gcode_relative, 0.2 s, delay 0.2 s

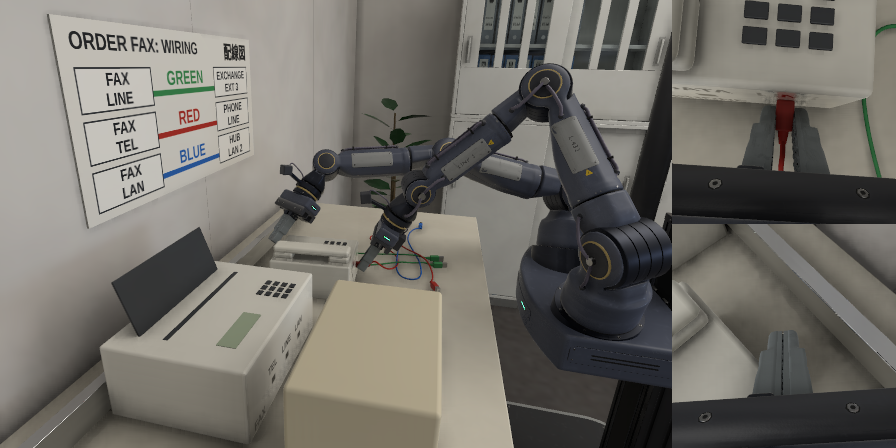R 768 96 91, 40 59 -71, 83 -56 0, 0. L 548 82 45, 50 4 -86, 9 -100 0, 13. Base. Camera 373 1021 492, 24 -91 -34, -97 -26 2

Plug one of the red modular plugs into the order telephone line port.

T1 G91 G1 X-0.8 Y-0.1 Z11.2 A0.0 B0.0 C0.0 S4.7
T2 G91 G1 X-2.9 Y-1.3 Z0.2 A0.0 B0.0 C0.0 S0.0
